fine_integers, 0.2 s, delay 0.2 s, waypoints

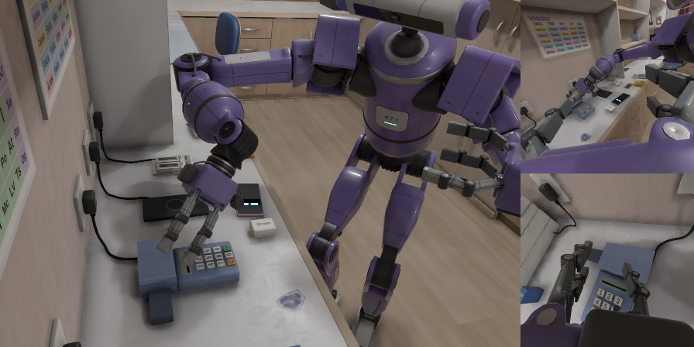R 729 -241 90, 77 -8 -63, -47 -74 -48, 66. L 500 148 314, -9 -99 -7, -100 9 3, 128. Camera 1193 167 640, -76 -38 -53, -49 87 7
72948,-24097,9018,-24465,9947,-12041,6556,49961,14801,31448,12055,-12833,10875,12800

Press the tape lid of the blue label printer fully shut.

72351,-23962,10803,-24496,9988,-11877,6562,49994,14797,31430,12055,-12829,10872,12800
